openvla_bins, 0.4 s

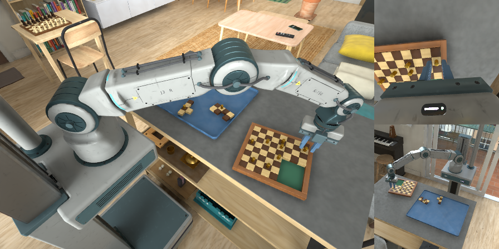R 434 80 703, 3 66 75, 88 34 -34, 25. Base. Camera 637, -3 -67 -74

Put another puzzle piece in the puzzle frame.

107 105 119 128 128 128 59 128 128 128
